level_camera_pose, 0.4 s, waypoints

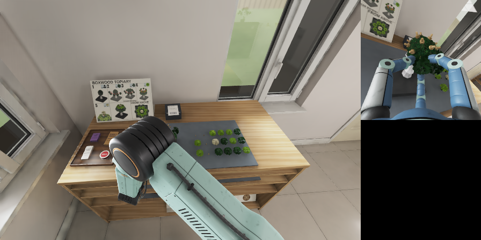R -124 579 469, 24 4 97, 97 0 -24, 33, tips 0 -21 145, 22 13 146, -23 14 146. Base. Head -20 42. Camera 1526, 0 67 74, 100 0 0
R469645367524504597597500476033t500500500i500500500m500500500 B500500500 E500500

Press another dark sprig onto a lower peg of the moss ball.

R469645368524504597597500476018t499512495i474491486m527490486 E501500
